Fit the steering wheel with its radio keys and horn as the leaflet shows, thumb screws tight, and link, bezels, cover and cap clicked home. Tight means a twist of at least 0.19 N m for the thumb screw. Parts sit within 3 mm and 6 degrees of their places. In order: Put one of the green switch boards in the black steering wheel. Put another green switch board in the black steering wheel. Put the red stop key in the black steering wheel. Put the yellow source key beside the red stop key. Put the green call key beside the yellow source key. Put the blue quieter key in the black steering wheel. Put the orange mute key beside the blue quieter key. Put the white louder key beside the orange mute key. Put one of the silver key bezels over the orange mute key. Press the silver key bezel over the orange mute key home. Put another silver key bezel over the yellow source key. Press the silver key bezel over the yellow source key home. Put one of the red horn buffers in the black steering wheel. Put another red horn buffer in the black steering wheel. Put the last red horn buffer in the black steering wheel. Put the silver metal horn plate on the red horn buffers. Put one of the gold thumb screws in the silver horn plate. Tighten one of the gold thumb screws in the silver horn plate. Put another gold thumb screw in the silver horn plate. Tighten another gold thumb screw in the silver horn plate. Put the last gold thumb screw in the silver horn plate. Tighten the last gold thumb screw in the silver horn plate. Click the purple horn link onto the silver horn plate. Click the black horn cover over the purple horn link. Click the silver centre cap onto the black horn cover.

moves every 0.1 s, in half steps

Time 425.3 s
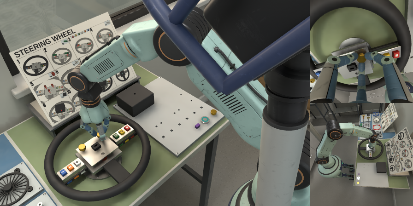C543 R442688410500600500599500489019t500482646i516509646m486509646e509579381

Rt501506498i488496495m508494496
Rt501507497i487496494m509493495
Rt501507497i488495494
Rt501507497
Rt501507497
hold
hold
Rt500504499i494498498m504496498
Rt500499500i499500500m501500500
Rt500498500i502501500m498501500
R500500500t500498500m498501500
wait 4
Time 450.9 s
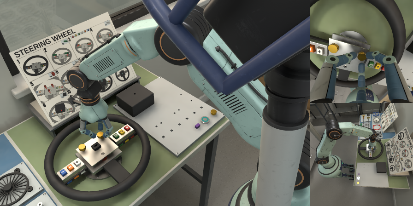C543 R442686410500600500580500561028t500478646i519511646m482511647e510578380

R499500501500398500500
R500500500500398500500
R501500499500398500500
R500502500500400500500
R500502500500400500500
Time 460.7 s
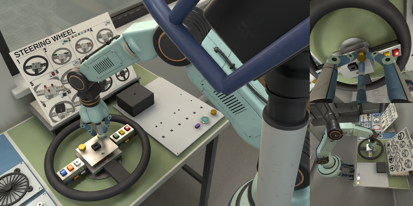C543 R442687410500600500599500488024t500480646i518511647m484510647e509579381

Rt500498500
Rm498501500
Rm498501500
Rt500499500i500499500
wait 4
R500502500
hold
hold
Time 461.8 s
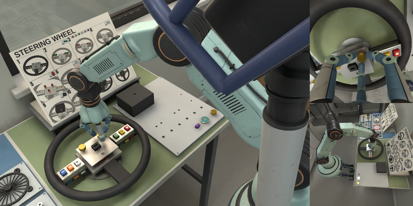C543 R442688410500600500599500488028t500478646i519511647m481511647e509579381

hold
R500496500
R500492500
R500492500501488501500
R499494499501472501500
R499496499500454500500
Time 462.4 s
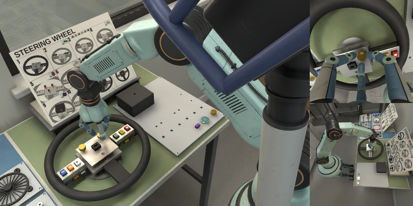C543 R442686410499600500600501498028t500478646i519511647m481511647e510578380

R500498500500436500500
R501500501500418500500
R501500501500406500500
R499500501500400500500
R499500501500400500500
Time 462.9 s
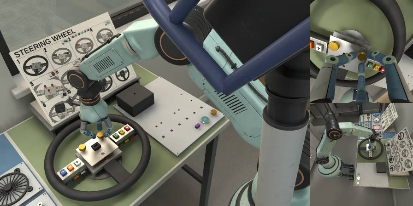C543 R442686410500600500580500561028t500478646i519511647m481511647e510578380

R500502500500398500500
R500502500500396500500
R500500500500400500500
R500498500500400500500
R500500500500398500500
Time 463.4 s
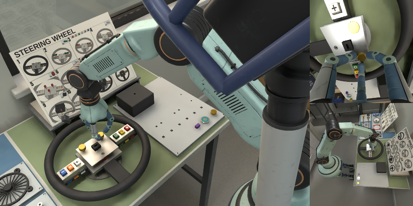C543 R442686410500600500488500599028t500478646i519511647m481511647e510578380

R500500500500396500500
R500500500500398500500
R500500500500400500500
R500500500500400500500
R500500500500398500500
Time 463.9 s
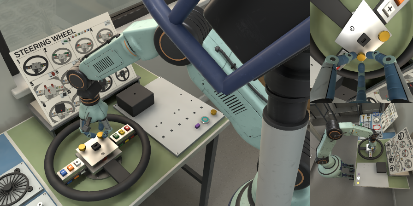C543 R442686410500600500412500548028t500478646i519511647m481511647e510578380

R500500500500398500500
R500500500501398501500
R500500500501398501500
R500500500500400500500
R500500500500400500500
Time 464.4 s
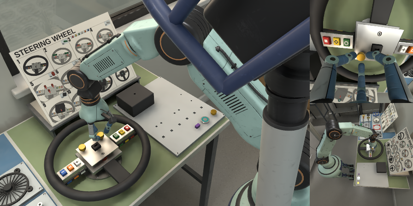C543 R442686410499600500410499456028t500478646i519511647m481511647e510578380

R500500500500400500500
R500500500500396500500
R500500500500400500500
R500500500501398501500
R500500500501398501500
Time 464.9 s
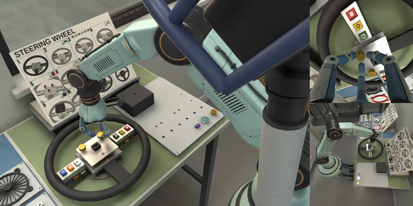C543 R442686410500600499474499404028t500478646i519511647m481511647e510578380

R500500500500400500500
R500500500501400499500
R500500500501410501500
R501500499501426501500
R500500500500444500500
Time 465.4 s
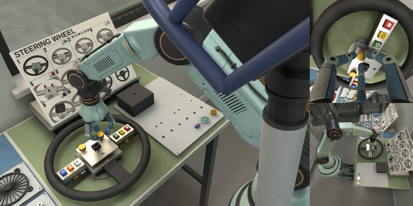C543 R442686410499600500563500422028t500478646i519511647m481511647e510578380

R500500500500464500500
R500504500500482500500
R500506500
R500508500
R500508500
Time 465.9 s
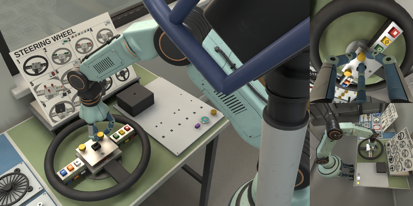C543 R442687410500600500576500434028t500478646i519511647m481511647e510579381

hold
hold
hold
Rt500505500i495498500m504497500
hold
Rt500505500i495498500m504497500
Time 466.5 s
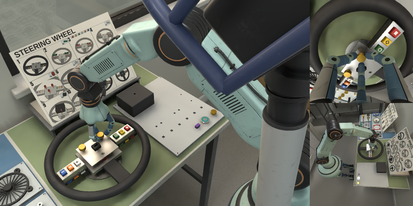C543 R442688410500600500575500434023t500481647i517510647m483510647e509579381

Rt500499500i499500500m505497500
Rt500502499i498498499m502499499
Rt500506498i493496497m505497497
Rt500508497i490494496m507496496
Ri491495495
hold
R500500500500510500500
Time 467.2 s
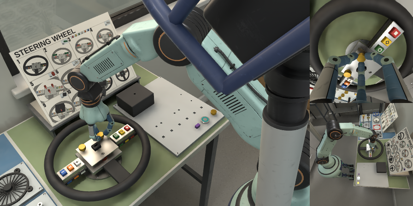C543 R442688410500600500575500434019t500482647i516509647m485508646e509579381

R500500500500528500500i492495496
R500500500500548500500
R500500500500570500500
R500500500500584500500
R500500500500588500500t500507497i491495496m507495496
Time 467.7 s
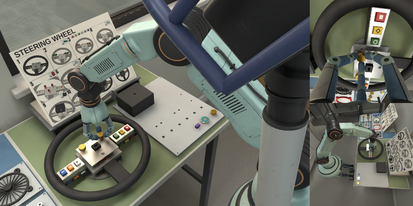C543 R442688410499600500534500406019t500482647i516509647m485509646e509579381

R500500500499586499500t500508496i490495495m508494495
R501500499499584499500t500509496i489494495m509493495
R501500499500586500500m510493495
R500498497500588500500
R499498499500586500500
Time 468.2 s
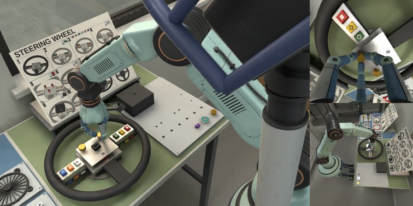C543 R441688410500600500448500415019t500482647i515509646m485508646e509579381

R500500500500586500500
R501500499499588501500
R501500499497588500500
R501500499499586499500
R500500497500588500500
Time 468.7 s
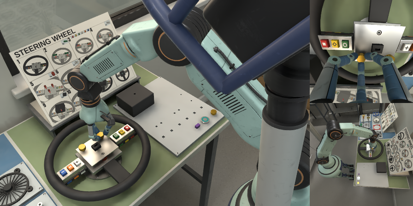C543 R441688411500600500402500479019t500482647i515509646m485508647e509579381

R500498497500586500500
R501498499499588499500
R500500497499586499500
R500500497500588500500
R500500497500588500500
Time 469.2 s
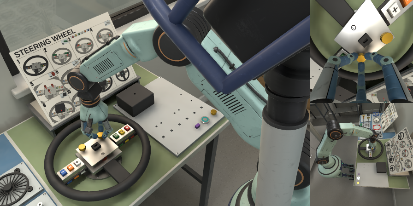C543 R442688411500600500418500557019t500482646i515509647m485509647e509579381

R500500497499586501500
R500500497499578501500
R500500497500560500500
R500500497500538500500
R500500497500518500500m510490494
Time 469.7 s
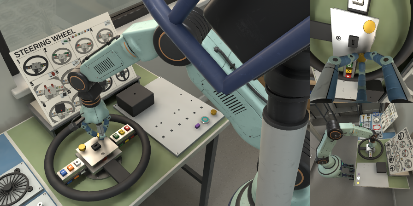C543 R442688411500600500459500591019t500483646i516508647m486510647e509579381

hold
R499500499i487496494m510489493
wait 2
Rt500504498i494498497m505494497
Rt500501500i500499500m500500501
Rt500498500i502501500m498501500
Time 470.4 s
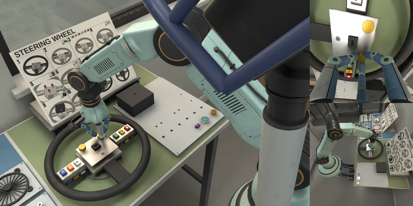C543 R442687411500600500460500592021t500482646i517508647m485511647e509579381

Rt500496500i503502500m497502500
hold
Rt500498500i502501500
hold
Ri501501500m499499500
Ri500501500
Rt500499501
hold
Rt500499500
hold
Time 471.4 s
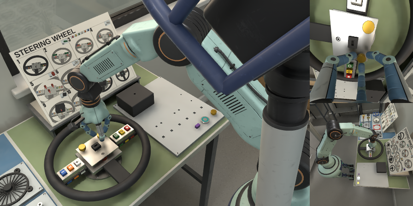C543 R442688410500600500460500592028t500478647i519511647m482511647e509579381

R500500500500488500500
R500500500500468500500
R500502500500450500500
R500502500500436500500
R500502500500426500500
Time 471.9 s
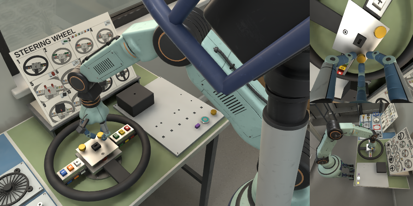C543 R442688410500600500426500567028t500478646i519511647m481511647e509579381

R500502500500426500500
R500504500500430500500
R500502500500440500500
R499502501500460500500
R499500501500482500500
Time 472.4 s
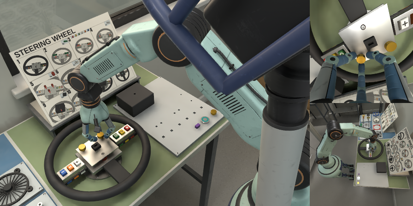C543 R441688410500600500403500523028t500478646i519511647m481511647e509579381

R500500500
hold
R500500500500500500500
R500500500
hold
Rt500505500i495497500m505497500
hold
Rt500505500i495497499m505496499
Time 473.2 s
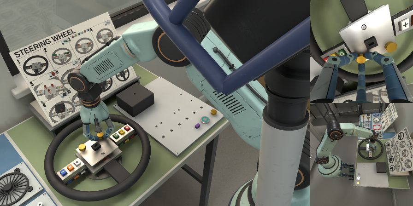C543 R441688410500600500402500521021t500481647i516509647m484510648e509579381

Rt500499500i494497499m501499499
Rt500506498i492496497m508495496
Rt500516492i481489488m521488487
Rt500520489i477487484m526485483
Rt500519490
Rm524485484
R500498500500510500500
R500498500500528500500
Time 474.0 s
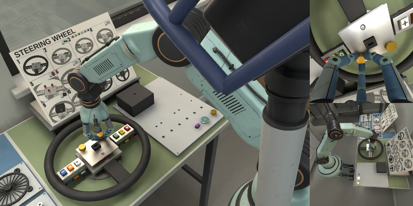C543 R441689410500600500404500527017t500483646i514507646m486510647e509580381

R500498500500540500500
R500498500500542500500t500519490i476488484m524483483
R500498500500544500500t500522488i472487481m526481481
R501498499500546500500t500524486i469486477m528479477
R501498499500546500500t500525485i468485476m529478476
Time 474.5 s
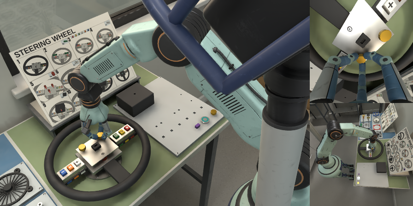C543 R442689411500600500422500563017t500483646i515506646m487511646e509579381

R499498499500544500500
R499498499500534500500i468486476m528477476
R500498497500518500500
hold
hold
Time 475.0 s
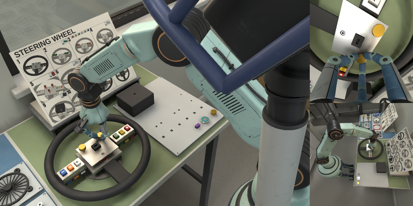C543 R442689411500600500436500577017t500483646i515506646m487511646e509579381

R499498499500522500500
R499498499500546500500i467487476m528476476
R500498497500556500500
R500498497500554500500
R500498497500532500500m527474476
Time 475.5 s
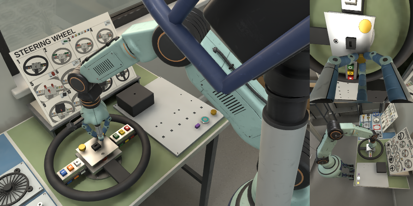C543 R442689411500600500470500595017t500483646i515506646m487511646e509579381

hold
Ri466488476
R499498499499502501500
Ri465489476m526473476
hold
Rt500519490i474489483m523481482
Rt500507497i490497496m508492496
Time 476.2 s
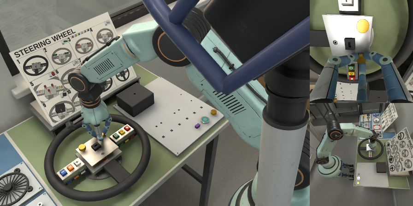C543 R442689411500600500473500596017t500483646i515505646m487511646e509579381

Rt500499500i501500500m499500500
Rt500497500i502502500m497501500
Rt500497500
hold
Rt500501500
Rt500501500i501500500
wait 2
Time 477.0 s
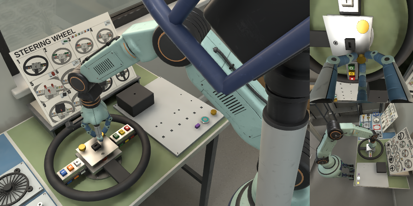C543 R441688410499600500473500596024t500481646i518507646m484513647e509579381

R500500500500476500500
R500500500500450500500
R500500500500430500500
R500500500500420500500
R500500500500416500500
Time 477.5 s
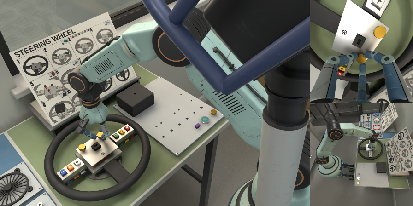C543 R441688410500600499426500567024t500481646i518507646m484513647e509579381

R500500500501414501500
R500500500501426501500
R500500500501440499500
R500500500501466499500
hold
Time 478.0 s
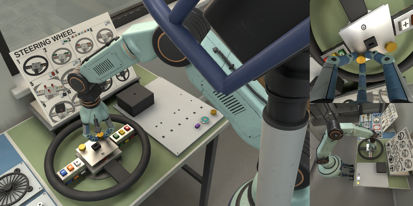C543 R441688410500600500402500522024t500480646i518507646m484513647e509579381

R500500500500498500500
Rt500500499
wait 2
Rt500503501i494500500m503495500
Rt500502501
Rt500498501m500496500
